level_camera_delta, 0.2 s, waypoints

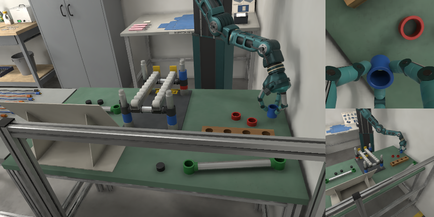R 386 601 853, 0 100 -1, -30 1 95, 33, tips 0 -24 152, 22 13 152, -22 13 152. Base. Camera 664, -6 54 84, 99 11 0

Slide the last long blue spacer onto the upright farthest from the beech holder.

R474455510500503500485t500513495i483491492m516491492 B500500500
